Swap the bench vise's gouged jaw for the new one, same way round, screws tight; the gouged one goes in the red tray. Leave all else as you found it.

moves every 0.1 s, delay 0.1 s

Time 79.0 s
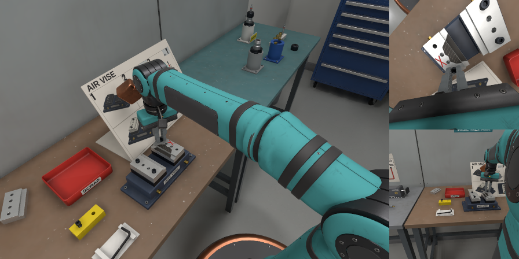C543 R473642387500600501420501439012

R501499499499429500500
R502499499499429500500
R502499499499429500500
R502499499499429500500
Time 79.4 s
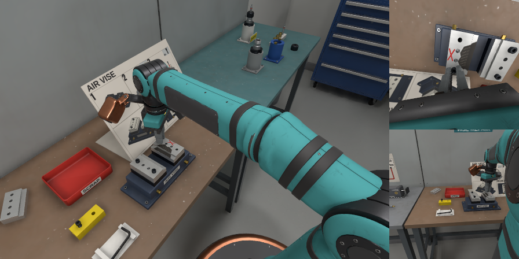C543 R473642387500600501489501401012

R502499499500429499500
R502499499500428499500
R502499499500428499500
R502499500500429499500
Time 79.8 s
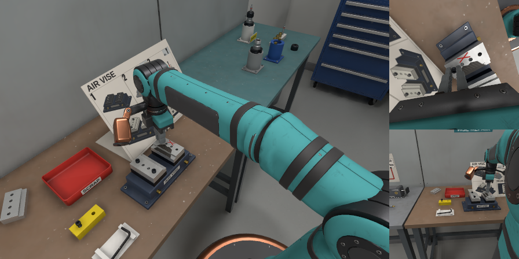C543 R473642387499600501565501424012

R502499500500429499500
R501499500500429499500
R501499500500429499500
R501499500500435499500
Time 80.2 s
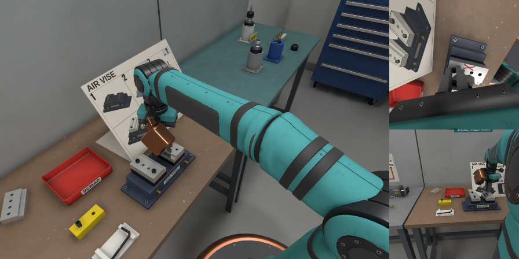C543 R473642387499600500600501496012

R501499500500456499500
hold
hold
hold
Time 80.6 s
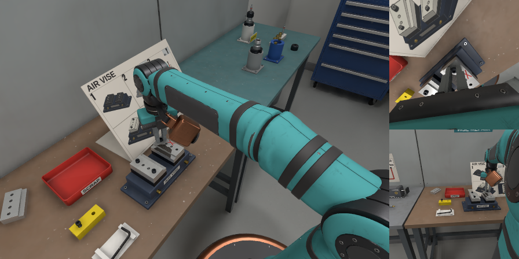C543 R473642387500600499590500543012

R501499500501500500500
R501499500501500500515
R501499500501516500510
R501499500500538500500
R501499499500558500500
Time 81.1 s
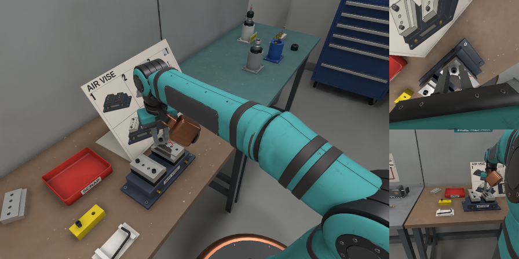C543 R473642387500600500591500541022

R501499499500568500500
R501499499500570500500
R501499499500571500500
R500499499500571501500
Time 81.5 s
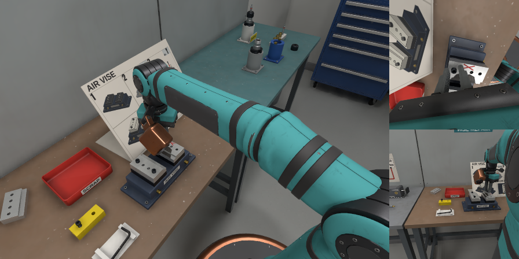C543 R473642387501600500596499472022

R500499499501571501500
R501498499501571501500
R501498499501571500500
R501499500500571501500
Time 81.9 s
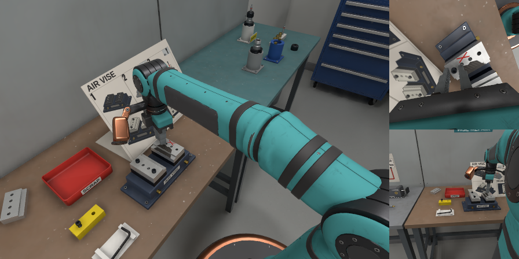C543 R473642387500600500545500411022

R501499500500570501500
R501499500500570501500
R501499499501570500500
R500499499501571500500
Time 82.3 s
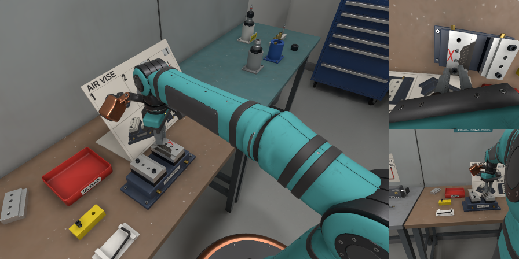C543 R473641387500600500466500406022

R500499499501571500500
R501499499500571500500
R501499499500571500500
R501499499500571500500
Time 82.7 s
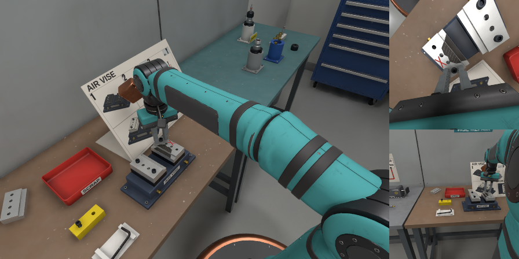C543 R473641387500600500408500461022

R500499499501570500500
R501499499501570499500
R501499499500570499500
R501499499500571500500
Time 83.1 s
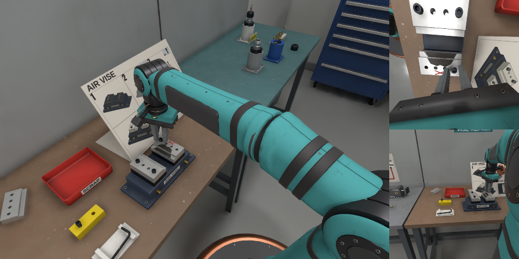C543 R473642387500600500408499540022

R500499499500571500500
R500499499500571500500
R500499499500571500500
R501499500500554500479
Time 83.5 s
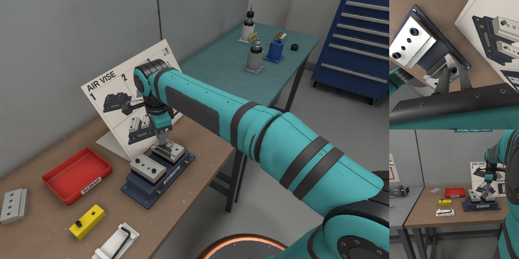C543 R473642387500600500467499594022

R501499500499512500500
R501499500499469499500
R501499499499441499500
R501499499500431500500
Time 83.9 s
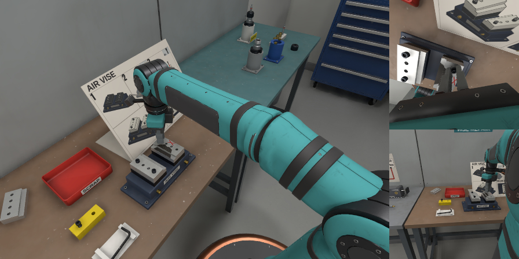C543 R473642387500600500497500600012

R501499499500429500500
R501499499500429501500
R501499499500429501500
R501499499500429501500
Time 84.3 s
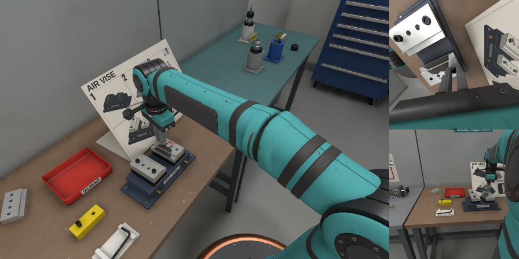C543 R473641387501600500426501567012

R501499499500429501500
R501499499500429501500
R501499499500430501500
R501499499500430501500
